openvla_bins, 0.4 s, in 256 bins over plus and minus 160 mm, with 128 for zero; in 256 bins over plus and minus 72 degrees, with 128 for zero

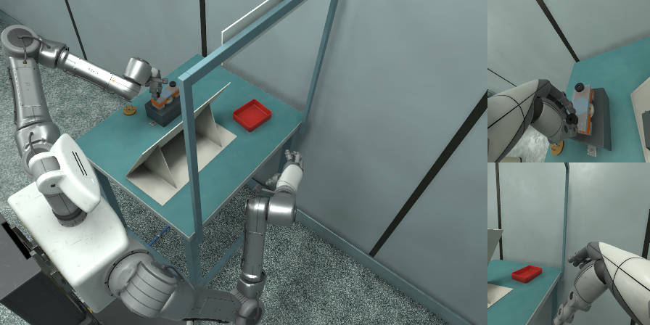R 115 18 1311, -25 -14 96, 64 -77 5, 104, tips 9 -10 133, 25 112 135, 7 113 135, -11 113 131. L -338 -266 1531, -5 59 80, -4 80 -60, 18, tips 16 -32 134, 26 -67 135, 7 -66 136, -11 -46 60. Base. Camera 1220, 5 -60 -80

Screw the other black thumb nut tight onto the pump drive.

128 128 128 128 128 128 255 128 128 128 128 128 128 128 128 128 128 128 128 126 129 127 128 128 128 50 129 140 131 129 121 130 128 123 129 128 128 128 128 128 128
